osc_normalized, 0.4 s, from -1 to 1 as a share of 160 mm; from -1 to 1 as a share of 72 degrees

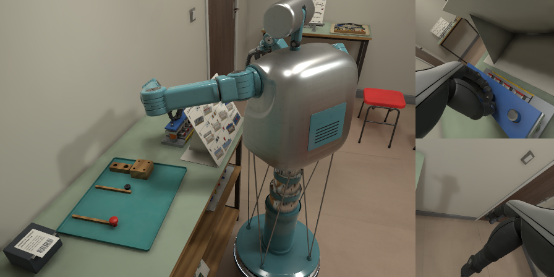R 515 -181 242, 0 0 -100, 100 0 0, 96, tips 15 -12 123, 21 106 124, 4 106 125. L 466 331 119, 0 1 -100, -37 93 1, 18, tips 16 -31 123, 23 -65 125, 6 -63 124. Base. Camera -771 836 898, 72 -40 -57, -50 -86 -3

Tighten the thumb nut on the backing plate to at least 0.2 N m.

[0.000, 0.000, 0.000, 0.000, 0.000, 0.000, -1.00, 0.000, 0.000, 0.000, 0.000, 0.000, 0.000, 0.000, 0.000, 0.000, -0.002, -0.002, -0.002, 0.000, 0.001, -0.651, 0.96, 0.005, -0.064, -0.031, -0.005, 0.041, -0.018, 0.001, 0.038, -0.018, 0.000, 0.000, 0.000]
